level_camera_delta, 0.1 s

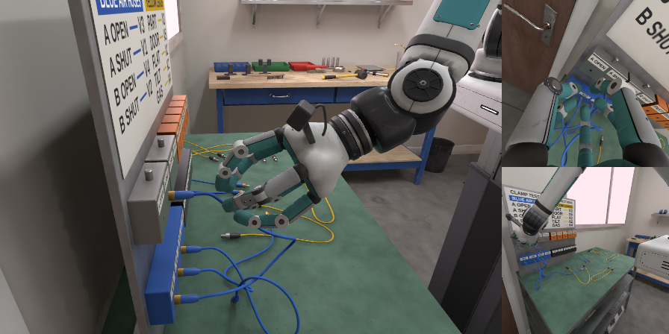R -18 223 360, -86 50 -9, 5 27 96, 32, tips 0 -24 146, 23 -7 146, 14 19 146, -14 19 146, -22 -7 146. Base. Camera 520, 0 45 90, 100 -1 0

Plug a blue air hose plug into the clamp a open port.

R542499504500500500502t500500500i500500500m500501500r499501500l499500500 B500500500
